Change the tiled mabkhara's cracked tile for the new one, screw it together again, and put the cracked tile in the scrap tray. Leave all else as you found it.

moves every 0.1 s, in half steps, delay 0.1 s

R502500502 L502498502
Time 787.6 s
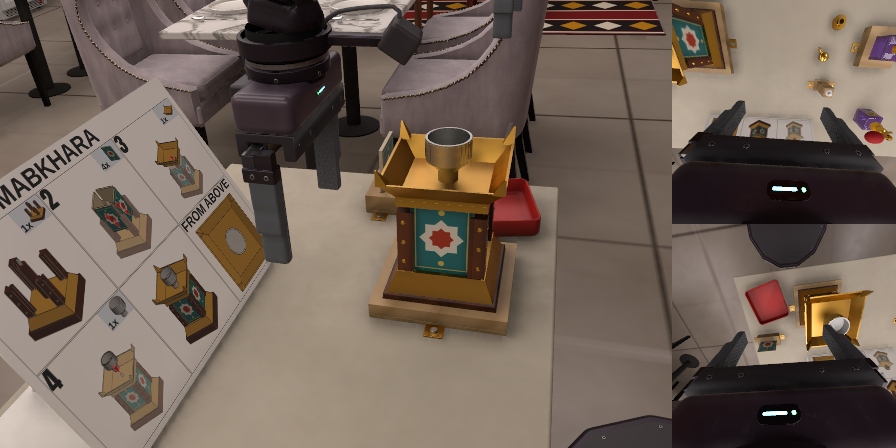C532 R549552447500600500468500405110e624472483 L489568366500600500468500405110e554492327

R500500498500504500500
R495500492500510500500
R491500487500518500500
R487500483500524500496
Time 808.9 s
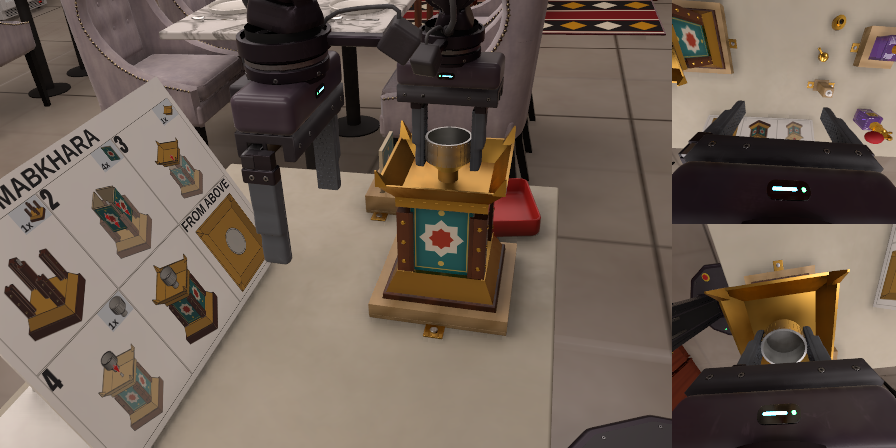C532 R528585421499600500402499519053e579495476 L489568366500600500468500405110e554492327

R504498500500422500500
R502498502500422500500
R502498502500422500500
R502498502500422500500
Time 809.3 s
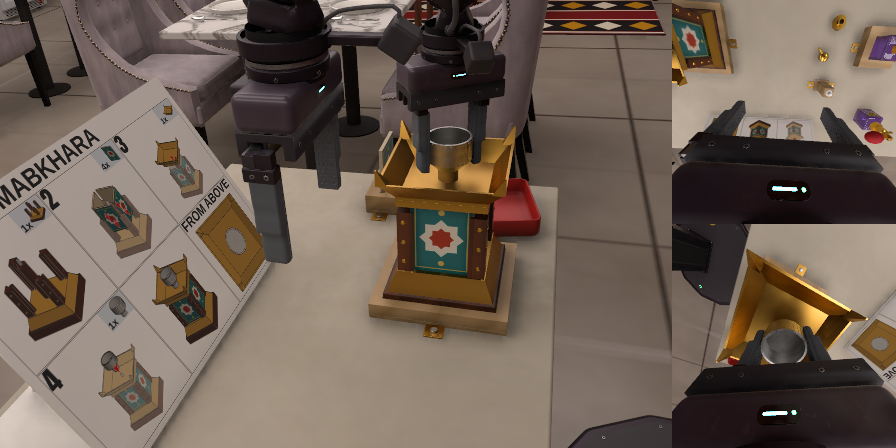C532 R528585421500600499406499467053e581492474 L489568366500600500468500405110e554492327

R502498502500422500500
R502498502500422500500
R502498502502424502500
R502498502502422502500
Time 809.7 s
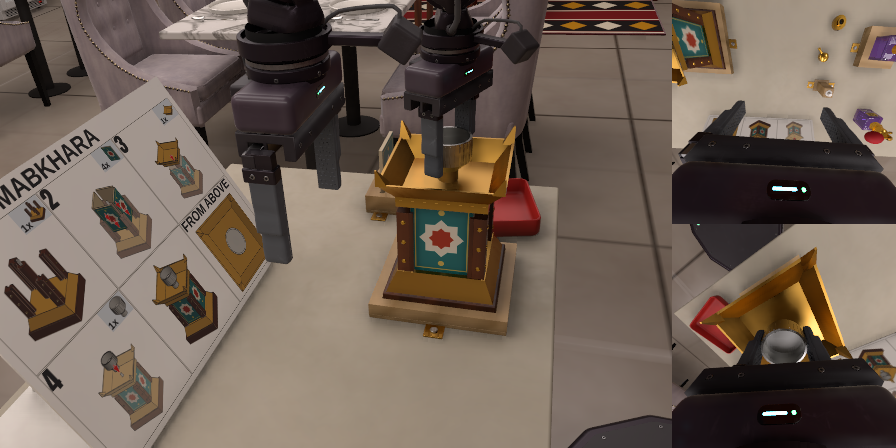C532 R528585421500600499440500420053e584489471 L489568366500600500468500405110e554492327

R502498502500440500500
R502498502500472500500
hold
hold
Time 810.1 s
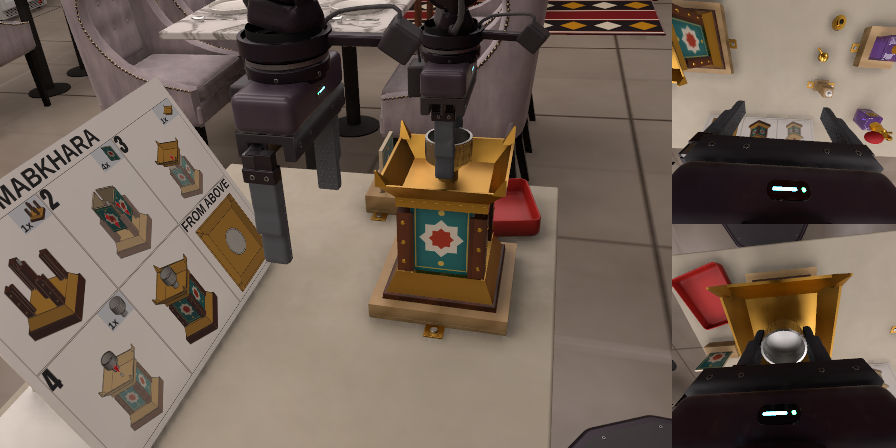C532 R528585421500600499472500404053e587486468 L489568366500600500468500405110e554492327

R502498502500500500500
hold
hold
R502496502
hold
R502498502
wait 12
R504500502
hold
hold
hold
R502498502500500500515
hold
hold
hold
hold
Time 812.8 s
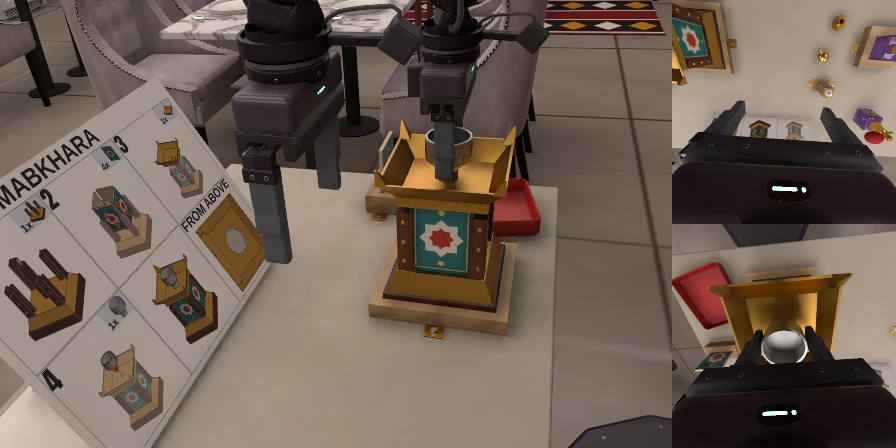C532 R528585421500600500471500404066e587486468 L489568366500600500468500405110e554492327

hold
hold
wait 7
R504500500500512500500
R504500500500536500500
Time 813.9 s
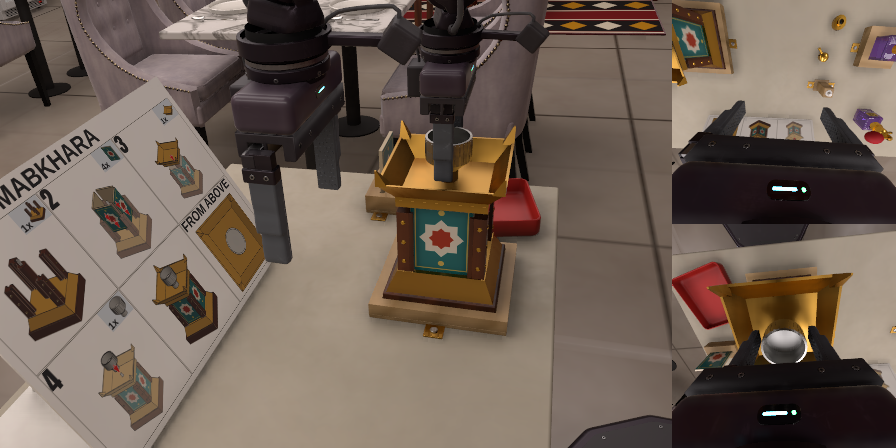C532 R528585421500600500468500405068e586487468 L489568366500600500468500405110e554492327

R502498502500554500500
R502498502500560500500
R502498502500560502500
R502500502500560502500
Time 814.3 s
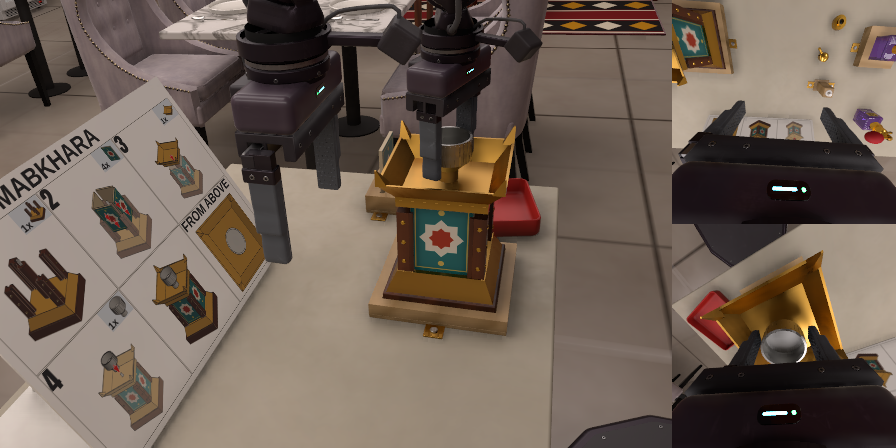C532 R528585421500600500435500424068e585488470 L489568366500600500468500405110e554492327

R502500502498560500500
R502500502498560500500
R504498502500560500500
R504498502500560500500
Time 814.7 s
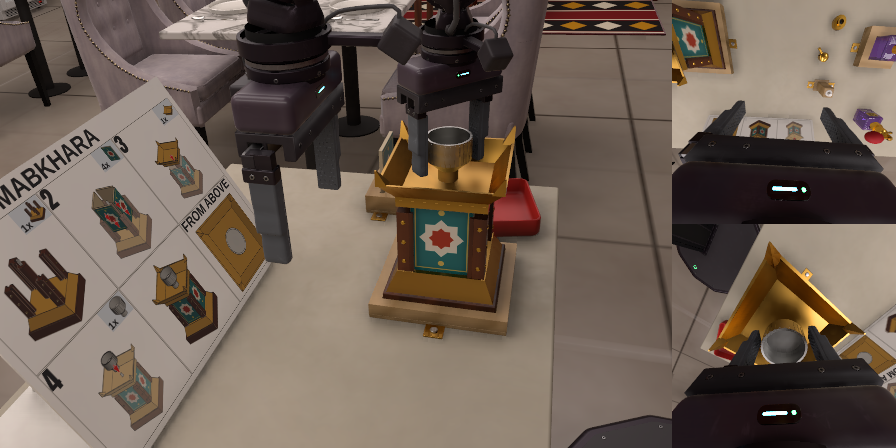C532 R528585421500600499406499466068e581492474 L489568366500600500468500405110e554492327

R502498500500560500500
R502498500500560500500
R502500502500560500500
R502500502500560500500
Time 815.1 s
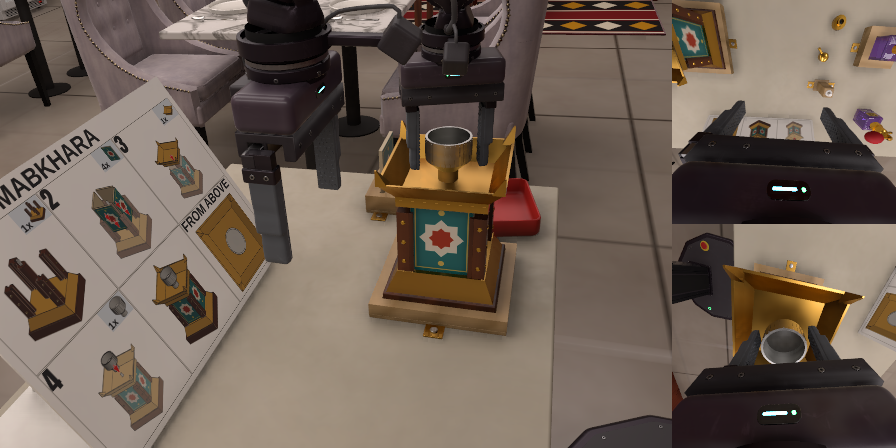C532 R528585421500600499401500512068e579495476 L489568366500600500468500405110e554492327

R502498502500560500500
R502498502500560500500
R502498502500560500500
R502500502500560502500
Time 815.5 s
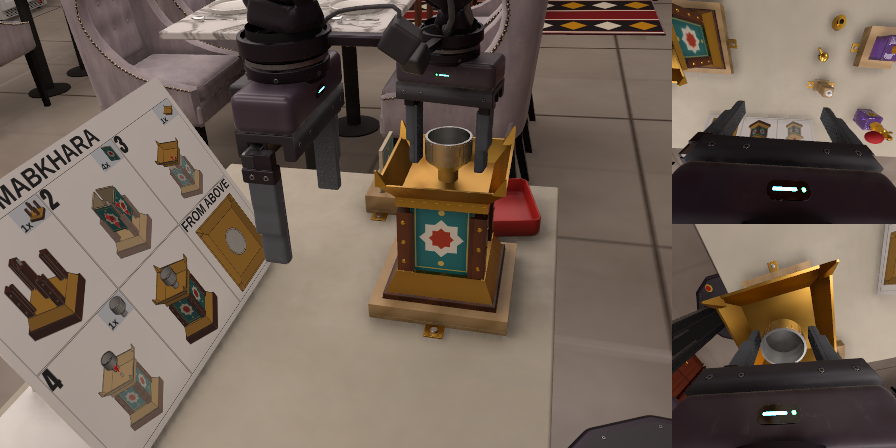C532 R528585421499600500414500551068e577498477 L489568366500600500468500405110e554492327

R502500502500560502500
R504498500500560500500
R504498500500560500500
R504500500500560500500
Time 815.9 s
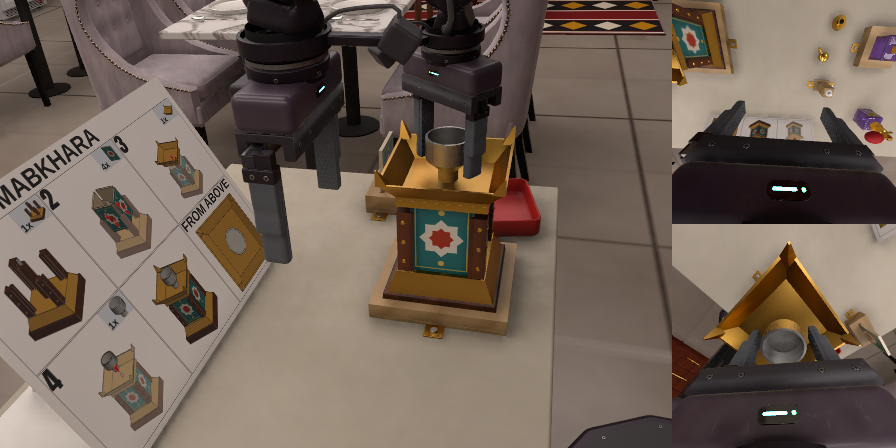C532 R528585421499600500450499587068e574502479 L489568366500600500468500405110e554492327

R502500502500560500500
R502498502500560500500
R504498502500560500500
R504498500500560500500
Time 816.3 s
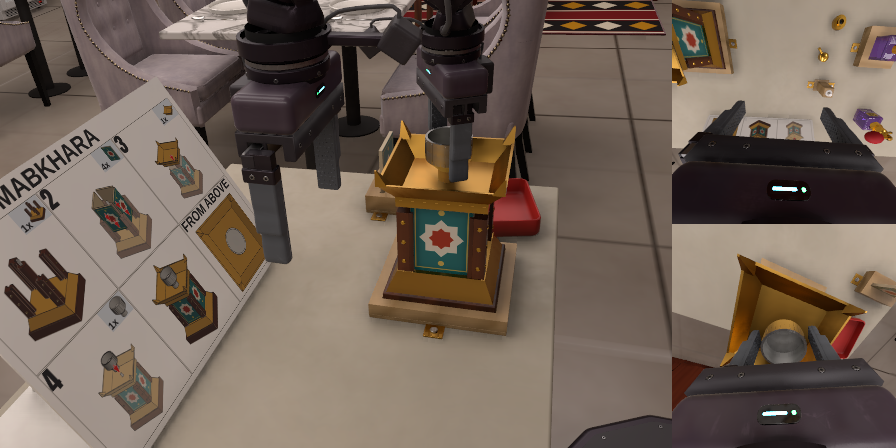C532 R528585421499600501495499600068e572505480 L489568366500600500468500405110e554492327

R504500502500560500500
R502500502500548500500
R502498502500524500500
hold
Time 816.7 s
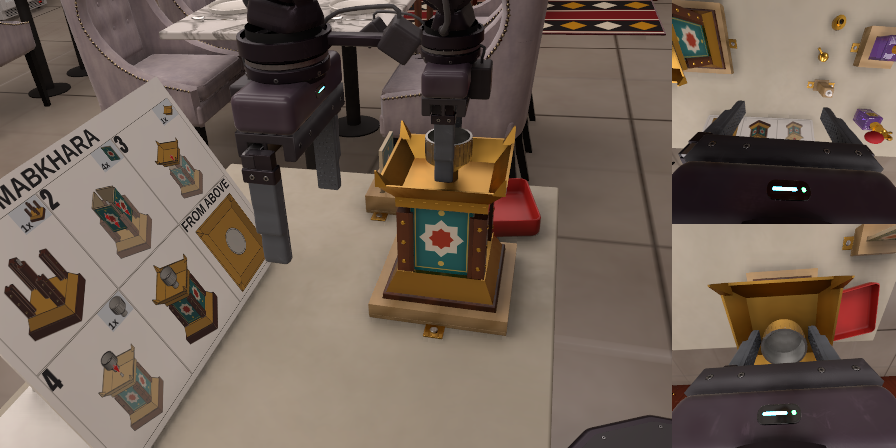C532 R528585421500600501528499596068e571507480 L489568366500600500468500405110e554492327

hold
R504500500500500502500
hold
hold
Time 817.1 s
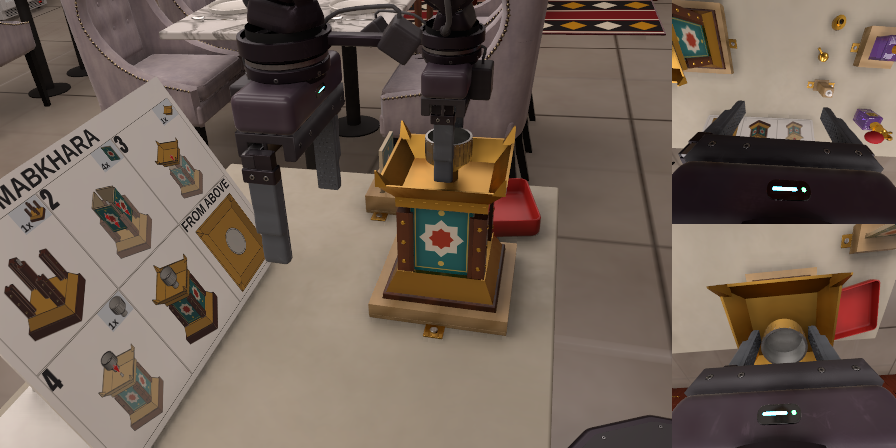C532 R528585421499600501529499596068e571507480 L489568366500600500468500405110e554492327

R502498502
hold
hold
R502498502500500500493
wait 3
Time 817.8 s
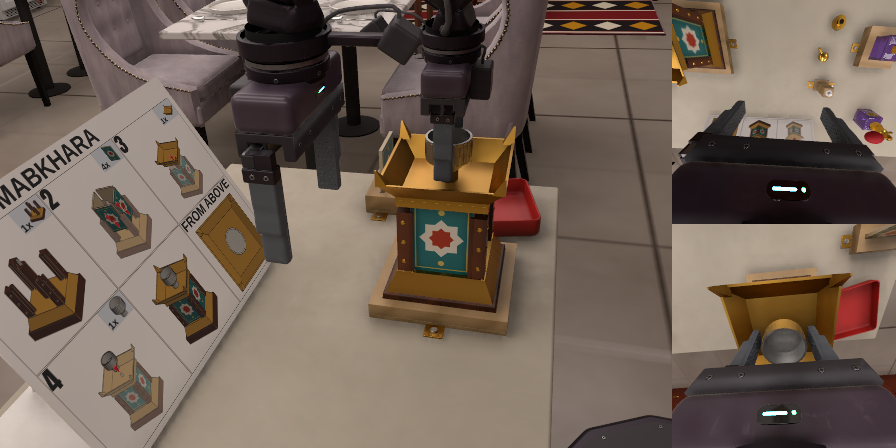C532 R528585421499600501529499596061e571507480 L489568366500600500468500405110e554492327

R504500500500500500493
hold
R504500502498500500493
R502498502
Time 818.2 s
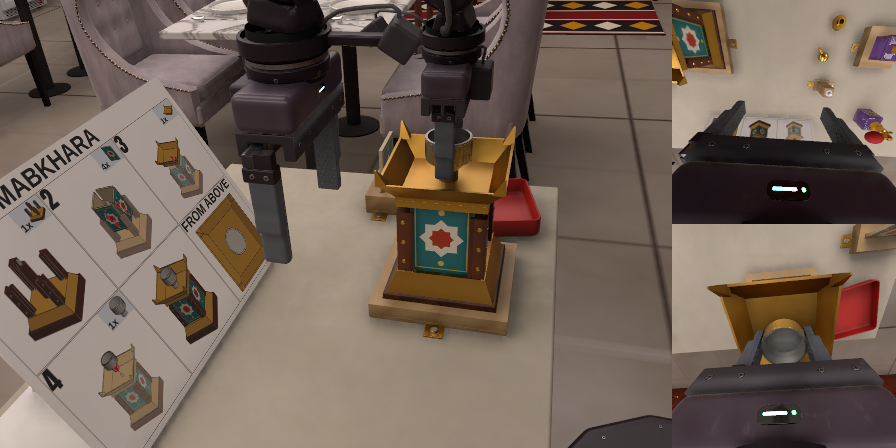C532 R528585421499600501529499596053e571507480 L489568366500600500468500405110e554492327

R502498500500500500500
hold
R502498502500500500493
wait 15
R504498502500486500500
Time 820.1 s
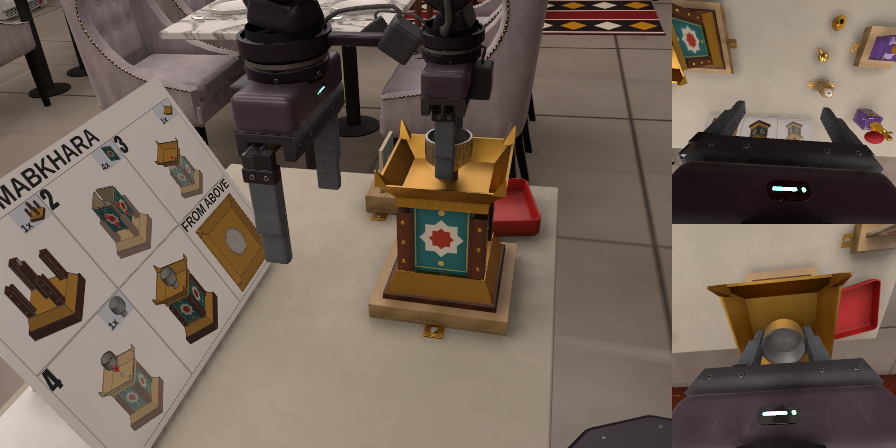C532 R528585421499600500529500596053e571507481 L489568366500600500468500405110e554492327

R502498502500460500500
R504498502500440500500
R504498500500432500500
R504498500500430500500
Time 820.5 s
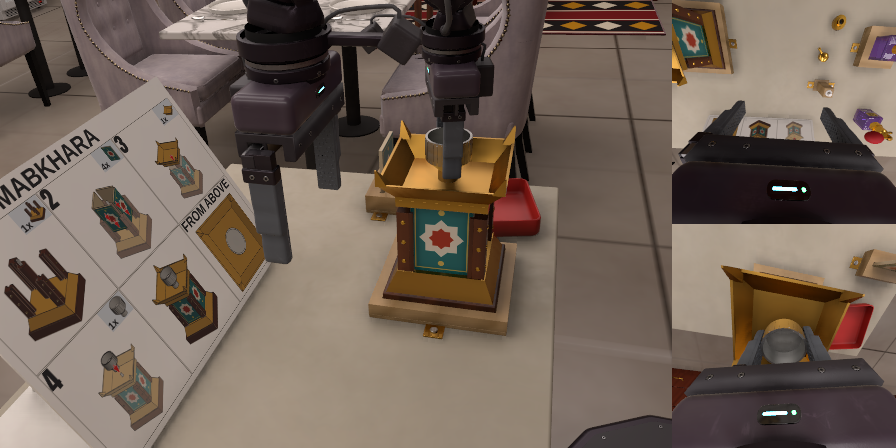C532 R528585421499600500496500600053e572506480 L489568366500600500468500405110e554492327

R502498500500432502500
R502498502500432502500
R502498502500432500500
R502498502500432500500
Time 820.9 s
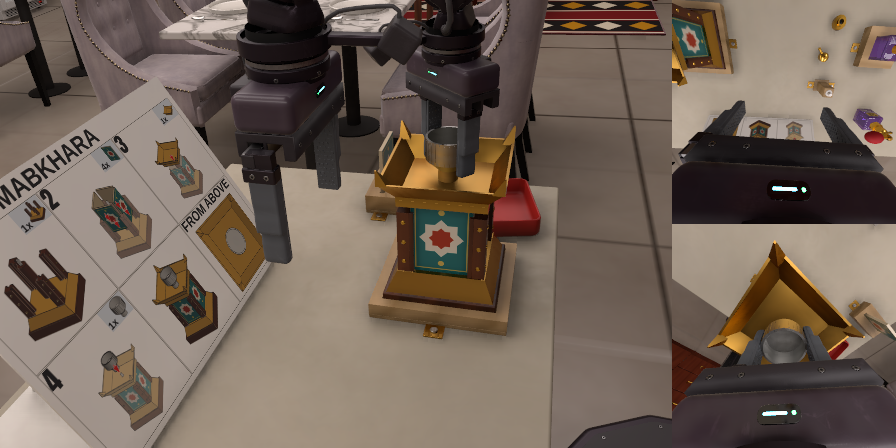C532 R528585421499600500441500581053e574502480 L489568366500600500468500405110e554492327

R502498502500432502500
R502498500500432502500
R502498500500432502500
R502498500500444502500
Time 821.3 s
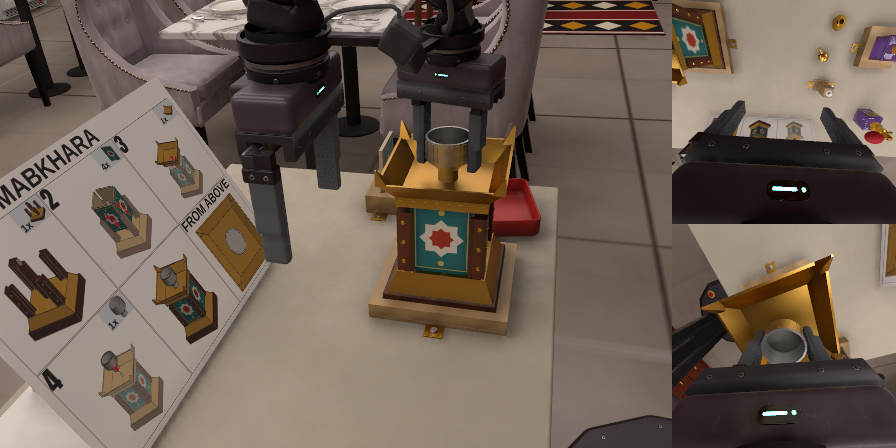C532 R528585421500600499411500546053e575500479 L489568366500600500468500405110e554492327

R504498502500472502500
hold
hold
hold
R504498502500500500500
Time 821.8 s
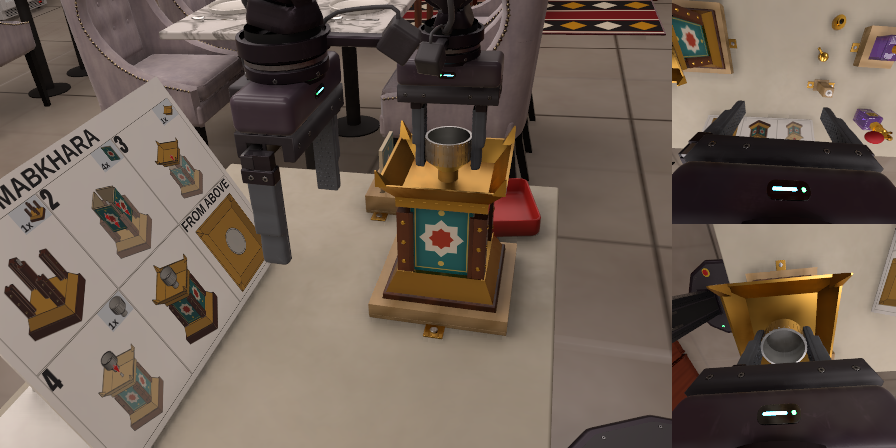C532 R528585421500600499404500528053e576499478 L489568366500600500468500405110e554492327

hold
R504496502
R504498502
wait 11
R502498502
hold
hold
hold
hold
R502498502500500500515
hold
hold
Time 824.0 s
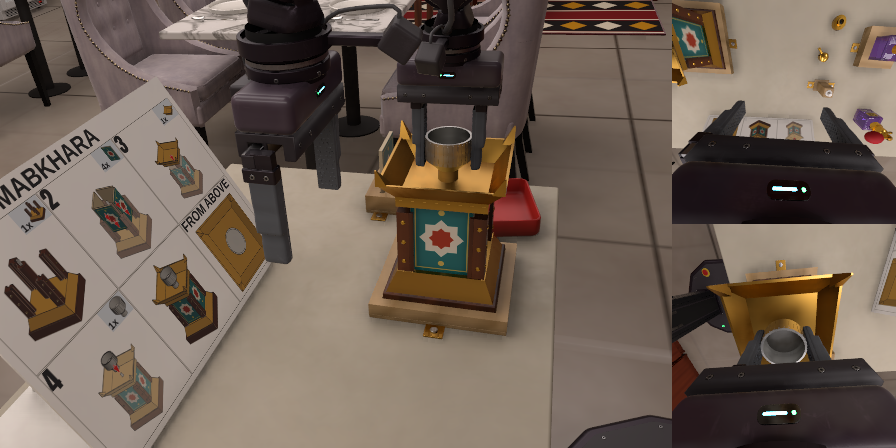C532 R528585421500600499404500528053e576499478 L489568366500600500468500405110e554492327

hold
R504500500
hold
hold
hold
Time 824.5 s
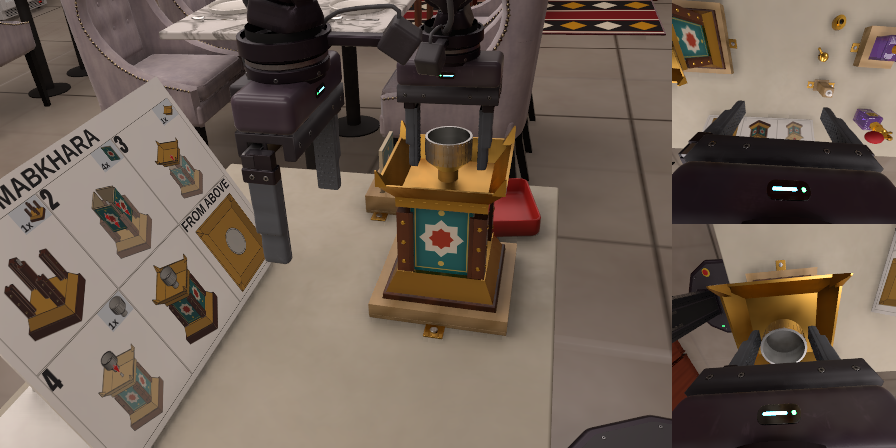C532 R528585421500600499404500528068e576499478 L489568366500600500468500405110e554492327

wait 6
R502498502500500500493
hold
hold
hold
hold
R504500502500500502493
hold
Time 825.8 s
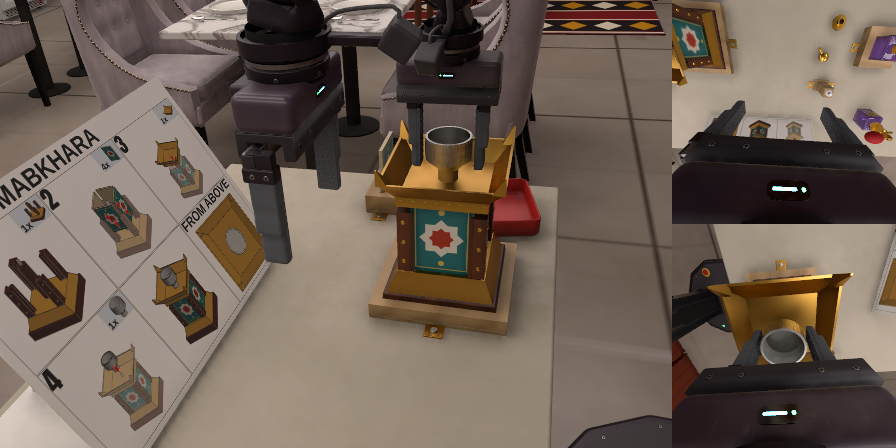C532 R528585421500600499404500528061e576499478 L489568366500600500468500405110e554492327

R502498502500500500493
hold
R502498500500500500493
hold
hold
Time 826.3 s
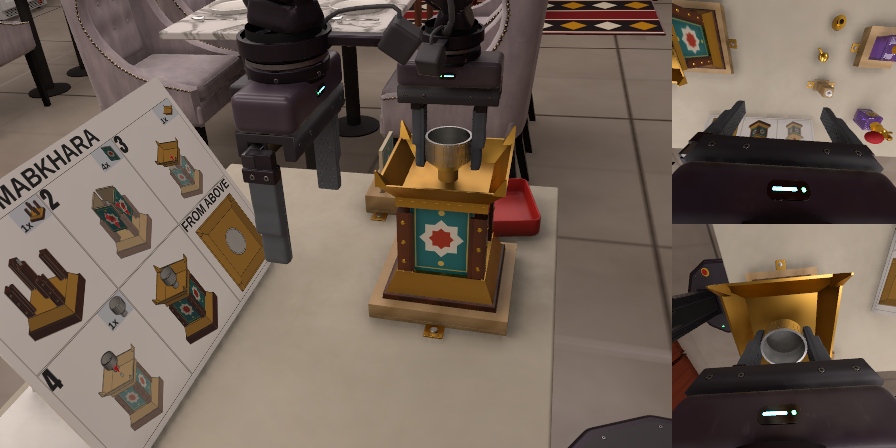C532 R528585421499600500404500528053e576499478 L489568366500600500468500405110e554492327

hold
hold
hold
R504498502
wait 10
R502498502500498500500
R502498502500486500500
R504498502500474500500
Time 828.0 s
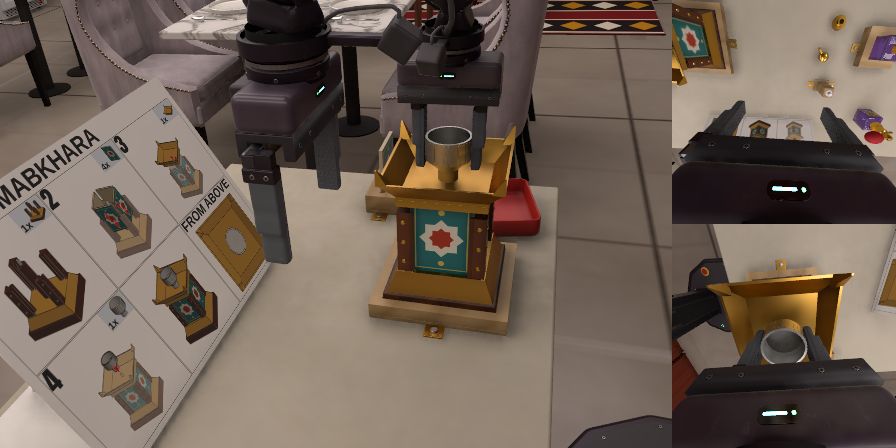C532 R528585421499600500403500526053e576499478 L489568366500600500468500405110e554492327

R504498502500470500500
R504498500500470500500
R502498500500470500500
R502498500500470500500
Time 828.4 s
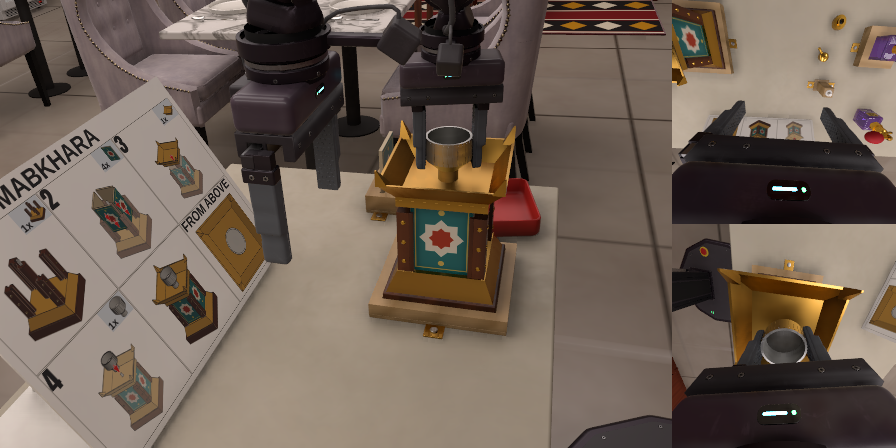C532 R528585421500600500400500504053e577497477 L489568366500600500468500405110e554492327

R502498500500470500500
R502498500500470500500
R504498502500470500500
R504498502500468500500
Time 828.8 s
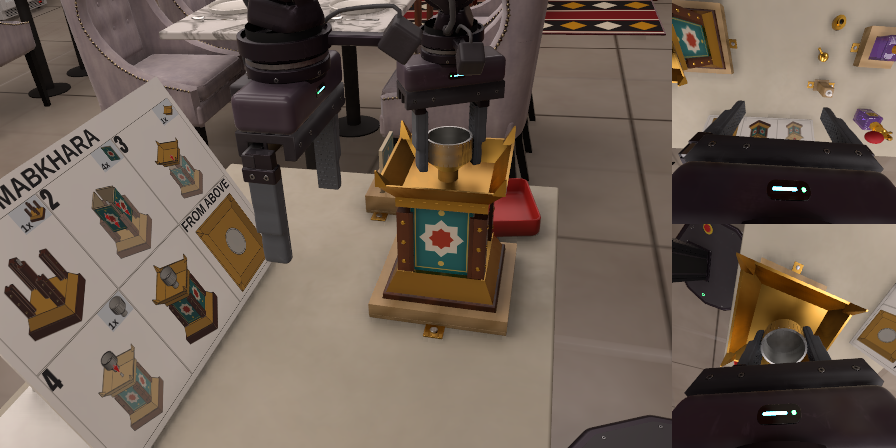C532 R528585421500600499402500478053e579495476 L489568366500600500468500405110e554492327

R504498502500470500500
R504498500500470500500
R504498500500470500500
R504498500500470502500
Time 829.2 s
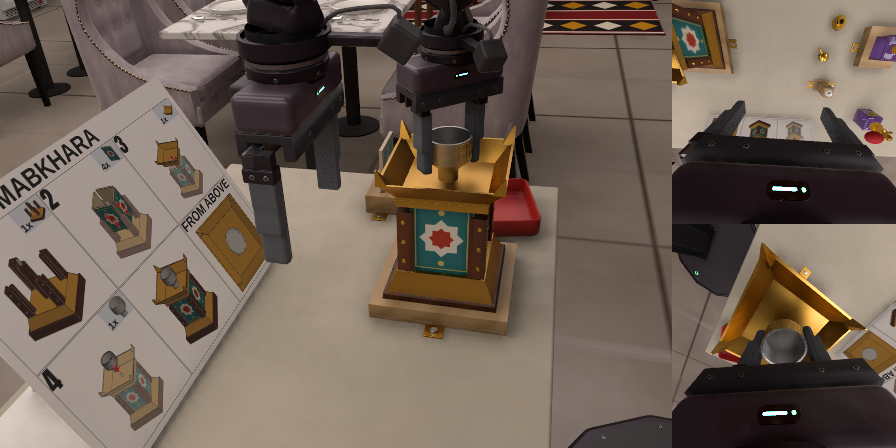C532 R528585421500600499409500458053e579494476 L489568366500600500468500405110e554492327

R502498500500470502500
R502498502500470502500
R502498502500470502500
R502498502500472502500
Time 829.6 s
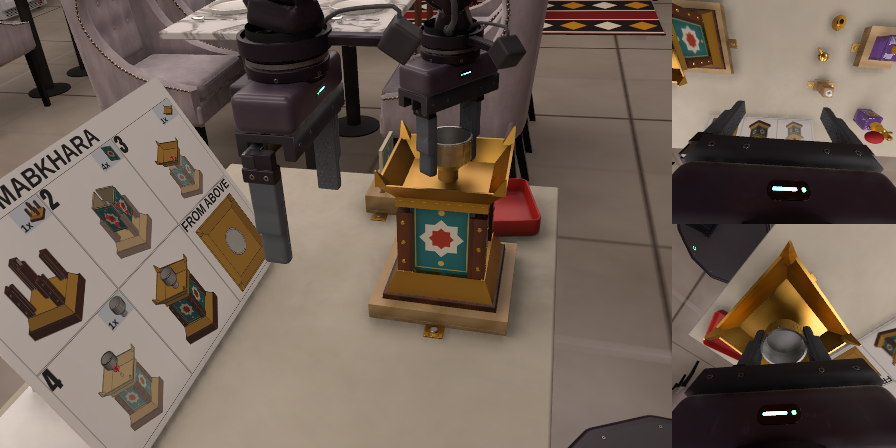C532 R528585421500600499421500439053e581493474 L489568366500600500468500405110e554492327

hold
R502498502500496502500
hold
hold
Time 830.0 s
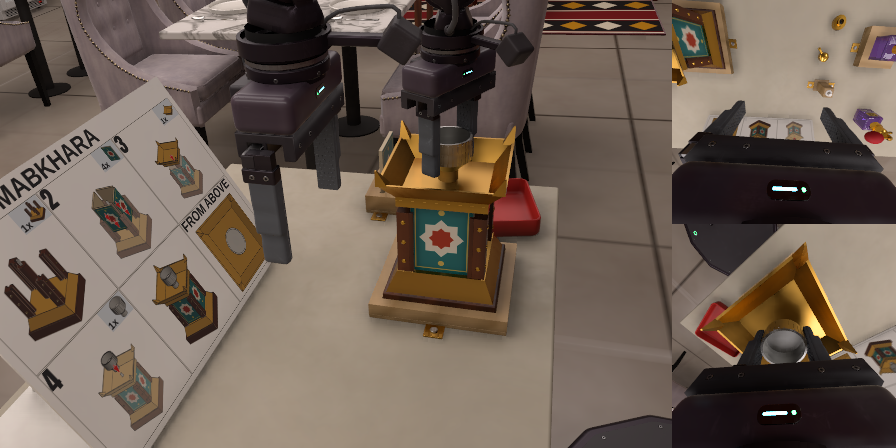C532 R528585421500600499428500431053e581492474 L489568366500600500468500405110e554492327

R502498500500496500500
R502498500500478500500
R502498500500462502500
R502498500500456502500
R502498502500454502500
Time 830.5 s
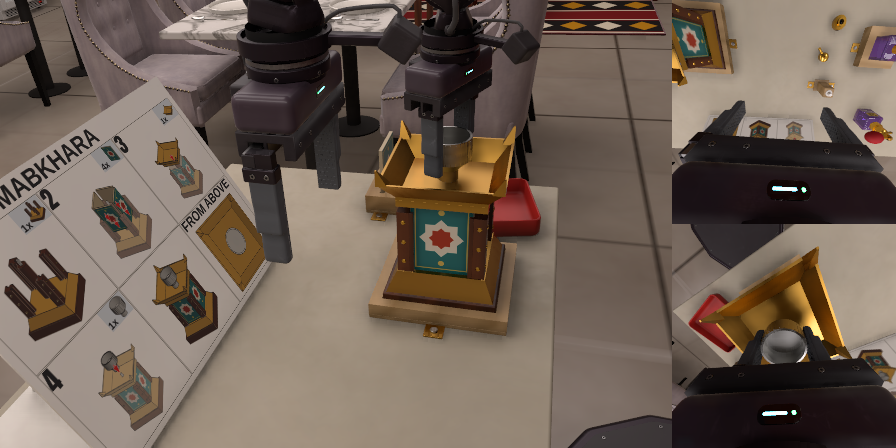C532 R528585421500600500439500421053e582491473 L489568366500600500468500405110e554492327

R502498502500454500500
R502498502500460500500
R502498502500476500500
hold
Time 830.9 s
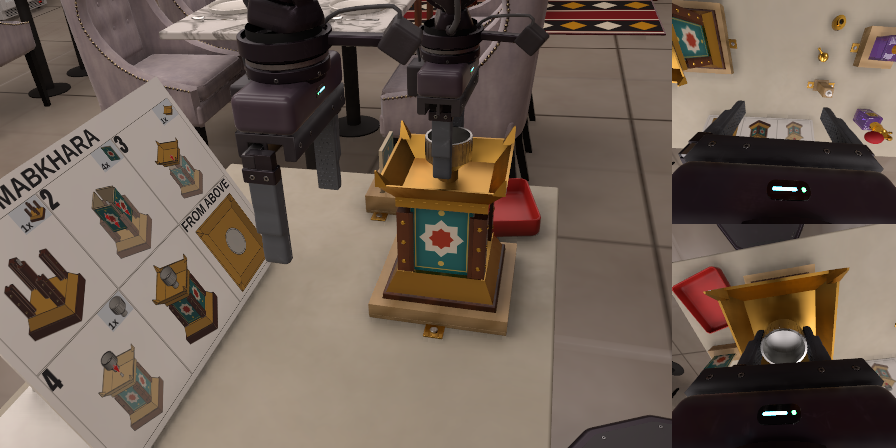C532 R528585421500600500471500404053e584489471 L489568366500600500468500405110e554492327

hold
R502498502500500500515
hold
hold
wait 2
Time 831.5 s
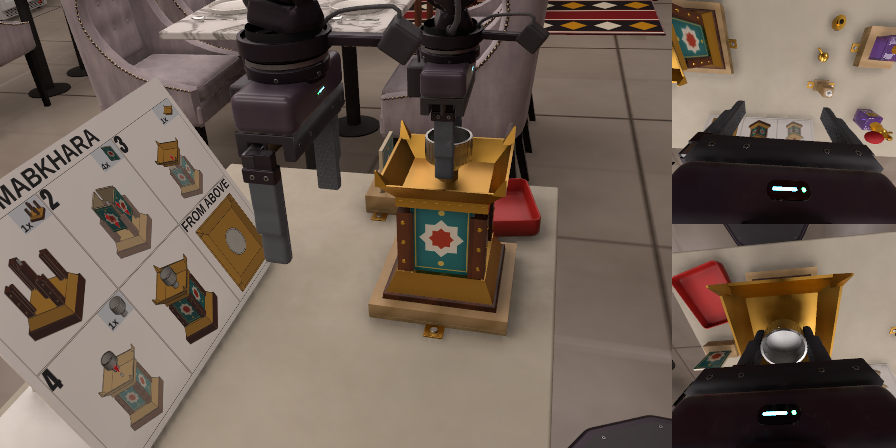C532 R528585421500600499472499404061e584489471 L489568366500600500468500405110e554492327

hold
hold
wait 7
R504500500500506500500
R504500500500528500500
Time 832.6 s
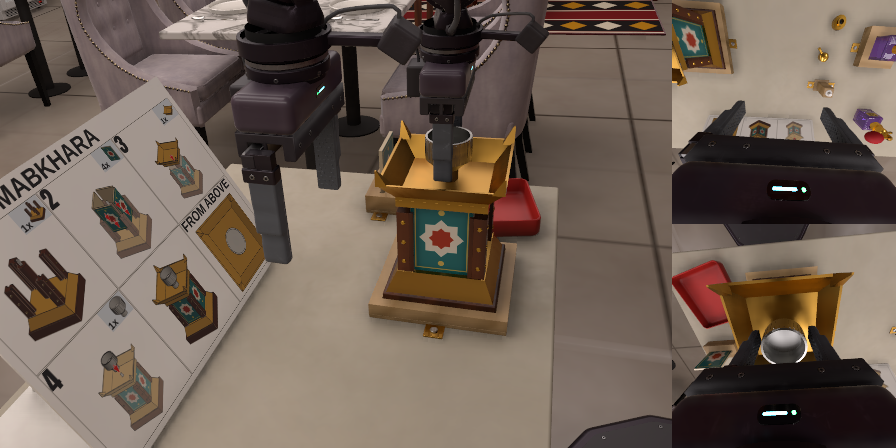C532 R528585421500600500472500404068e584489471 L489568366500600500468500405110e554492327

R502498502500550500500
R502498502498560500500
R504500502500562500500
R504498500500560500500
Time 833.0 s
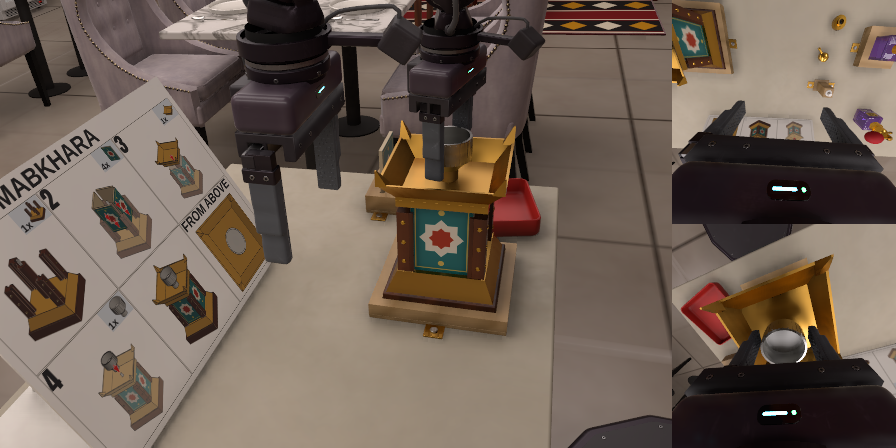C532 R528585421500600499443499418068e582491473 L489568366500600500468500405110e554492327

R502498500500560500500
R502498502500560500500
R504500502500560500500
R502500502500560500500
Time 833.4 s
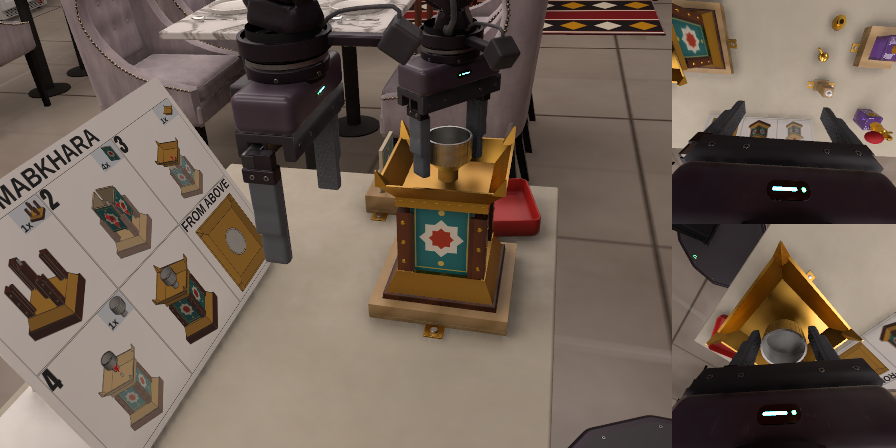C532 R528585421500600499412500452068e580494475 L489568366500600500468500405110e554492327

R502500502498560500500
R502498502498560500500
R502498500500560500500
R502498500500560500500
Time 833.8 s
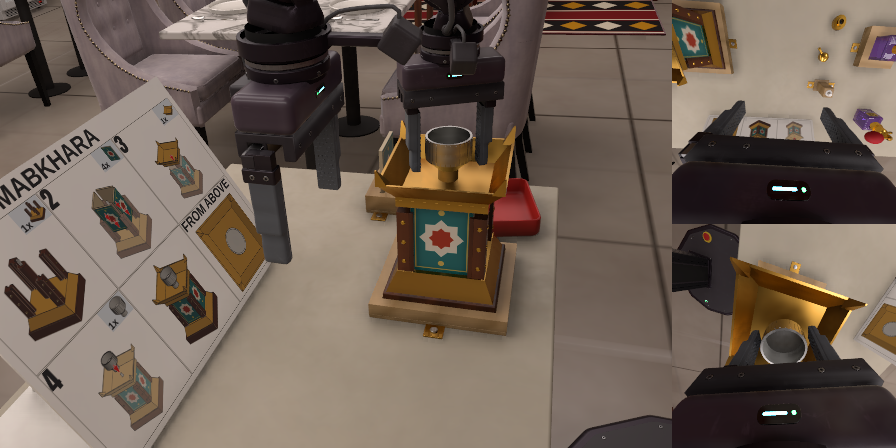C532 R528585421500600499400500503068e577498478 L489568366500600500468500405110e554492327

R504500500500560500500
R504498502500560500500
R504498502500560500500
R502500502500560500500
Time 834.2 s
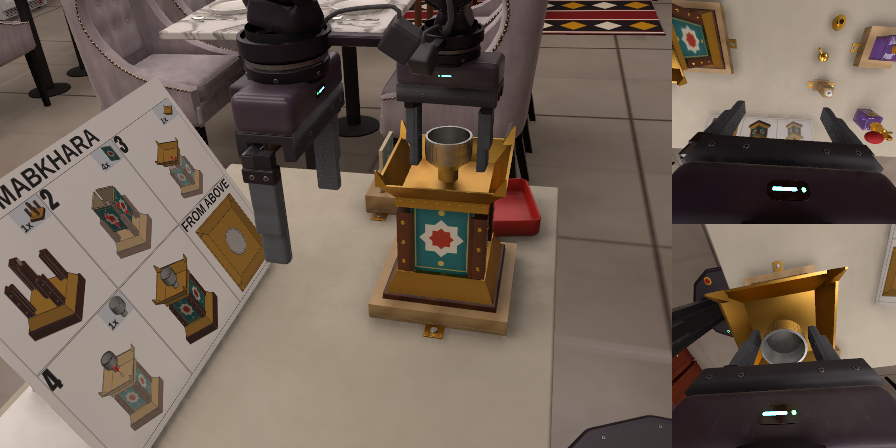C532 R528585421500600499409500542068e575500479 L489568366500600500468500405110e554492327

R502500500500560500500
R502498500500560500500
R504498502498560500500
R504500502500560500500
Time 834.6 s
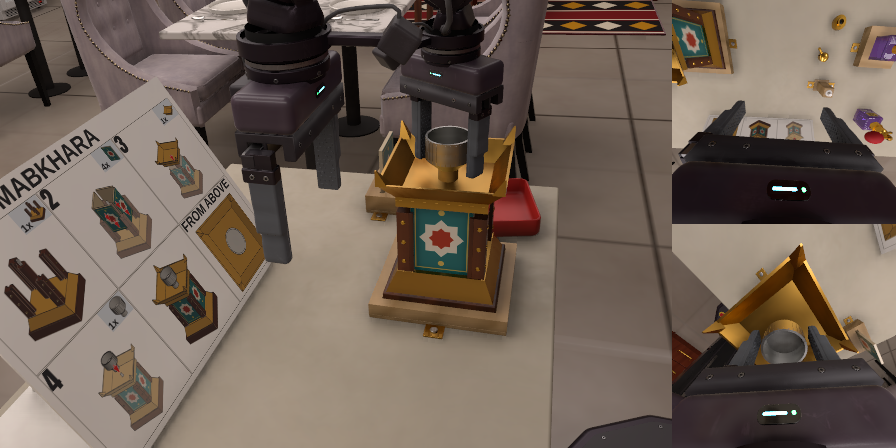C532 R528585421499600499442501582068e573504481 L489568366500600500468500405110e554492327

R504500502500560498500
R502498502500560500500
R502498500500560500500
R502500502500560500500
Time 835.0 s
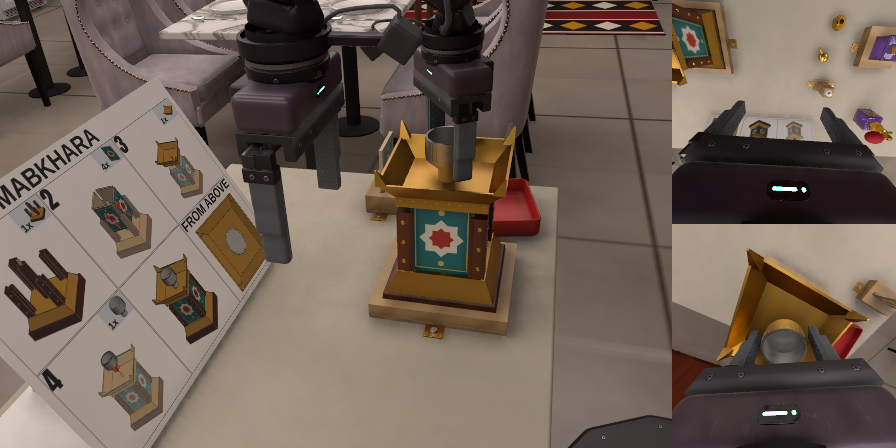C532 R528585421499600499485501599068e571507481 L489568366500600500468500405110e554492327

R502498502500560500500
R504498502498554500500
R504500500498530500500
R502498502500510500500
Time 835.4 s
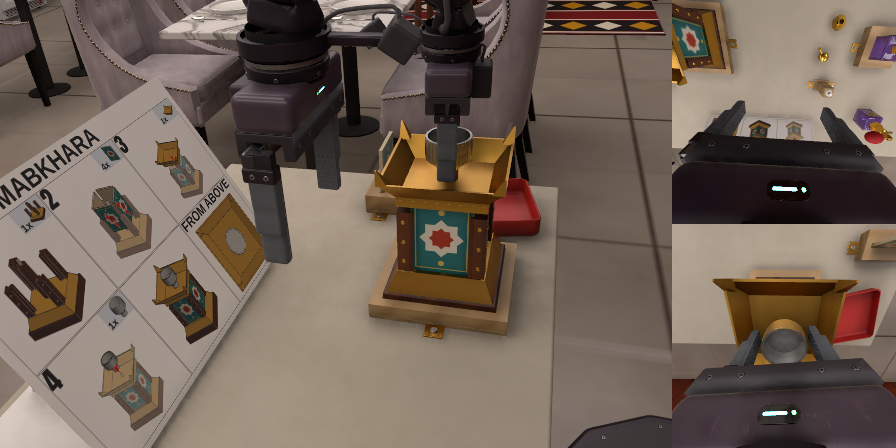C532 R528585421499600499526502596068e570510482 L489568366500600500468500405110e554492327

hold
hold
hold
hold
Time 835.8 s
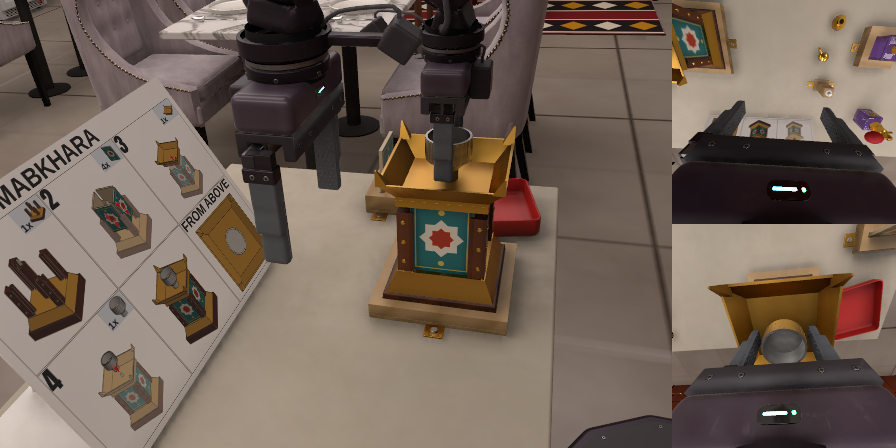C532 R528585421499600499528501596068e570510482 L489568366500600500468500405110e554492327

hold
R504500502500500500493
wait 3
R502498500
hold
hold
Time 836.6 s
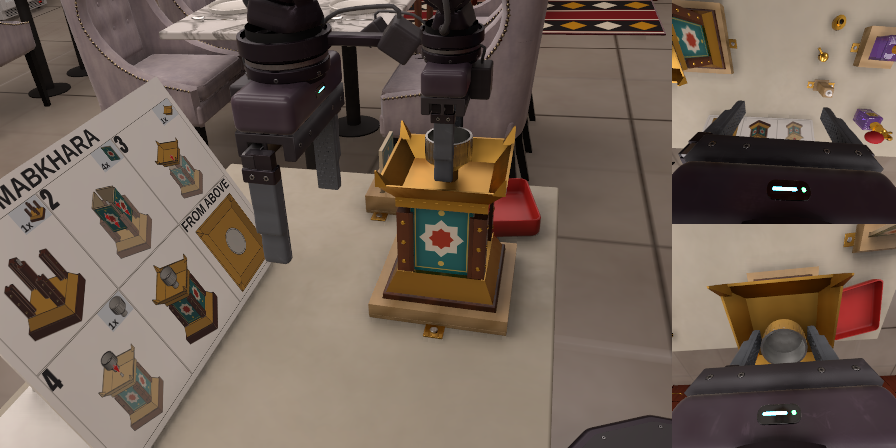C532 R528585421499600499528501596061e570510482 L489568366500600500468500405110e554492327

R502498502500498500493
hold
R502498502500500502493
hold
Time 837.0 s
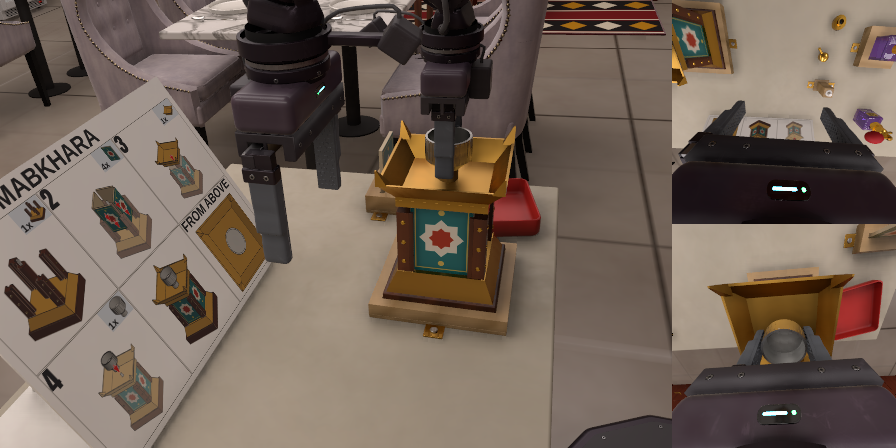C532 R528585421499600499528501596053e570510482 L489568366500600500468500405110e554492327

R504500500500500500493
hold
hold
hold
hold
R504498502
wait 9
R502498502
hold
hold
hold
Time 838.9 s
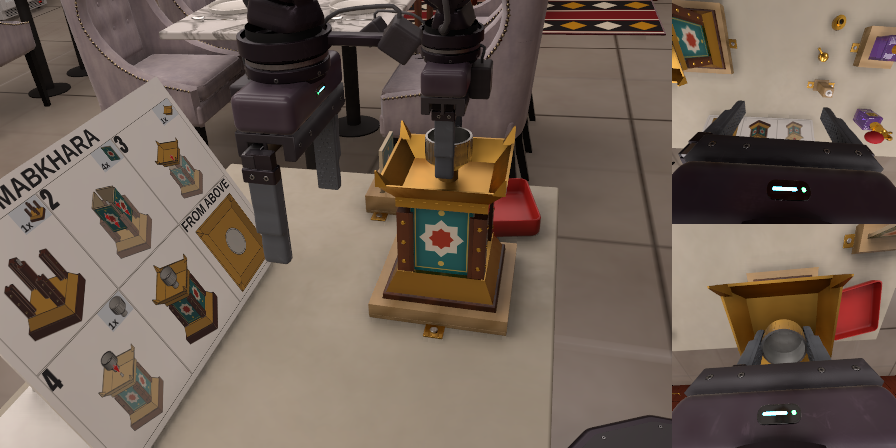C532 R528585421499600499528501596053e570510482 L489568366500600500468500405110e554492327

R502498502500480500500
R502498500500448502500
R502498500500428502500
R502498500500422500500
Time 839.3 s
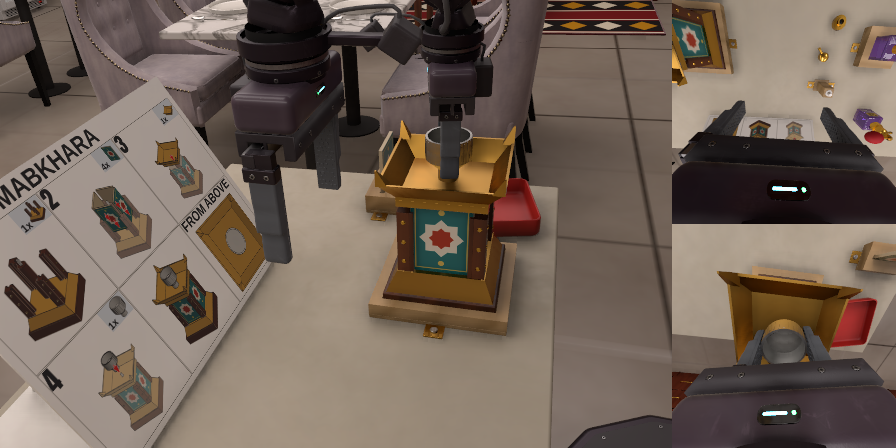C532 R528585421499600499495501600053e571508482 L489568366500600500468500405110e554492327

R502498502500422500500
R502498502500422502500
R502498502500422502500
R502498502500422502500
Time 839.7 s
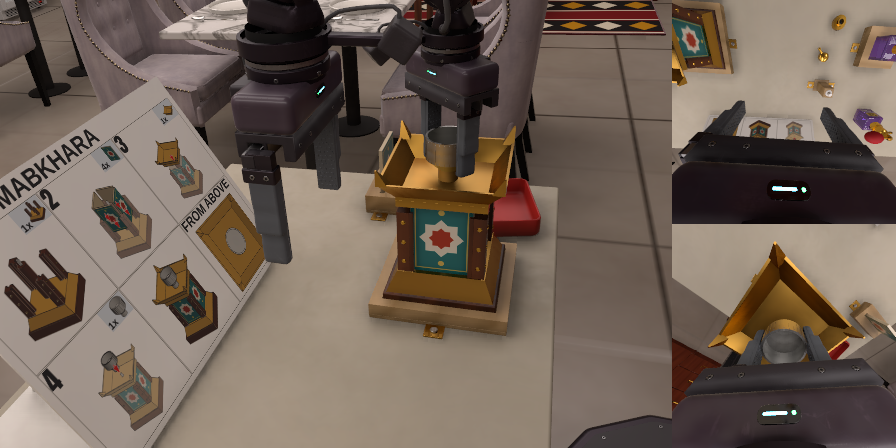C532 R528585421500600499439501579053e572505481 L489568366500600500468500405110e554492327

R502498502500422502500
R502498502500422502500
R502498500500422502500
R502498500500422502500
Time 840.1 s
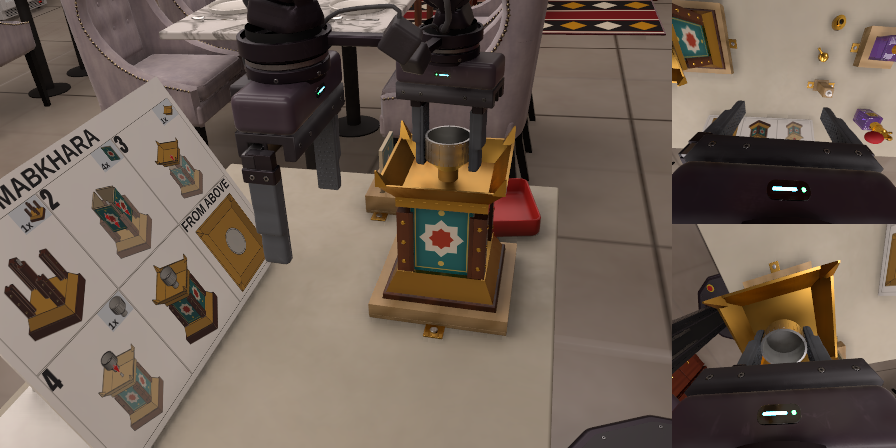C532 R528585421500600499405501531053e574502479 L489568366500600500468500405110e554492327

R502498502500422502500
R502498502500422502500
R502498502500422502500
R502498502500422502500
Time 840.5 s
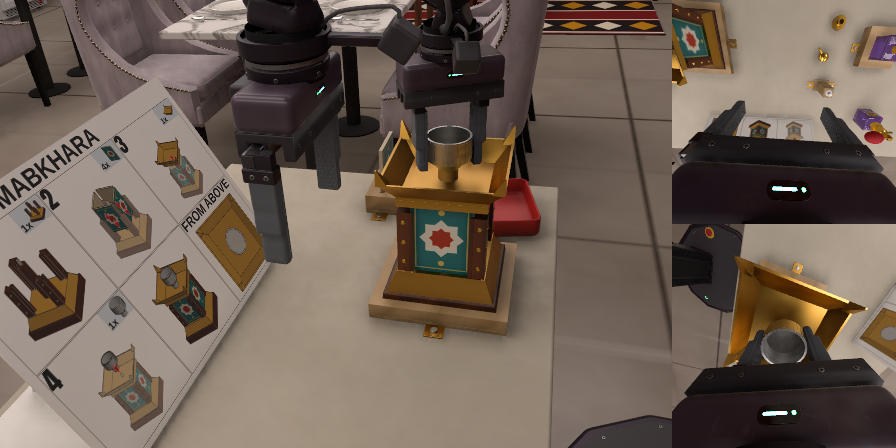C532 R528585421501600499402501479053e576499478 L489568366500600500468500405110e554492327

R502498502500422502500
R502498502500422504500
R502498500500424504500
R502498500498422502500
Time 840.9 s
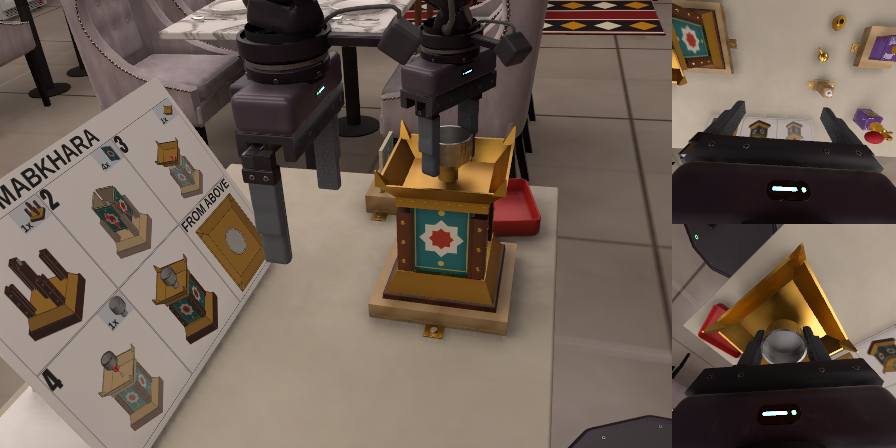C532 R528585421500600500436500423053e580494475 L489568366500600500468500405110e554492327

R502498500498422502500
R502498502498444502500
R502498502498474502500
hold
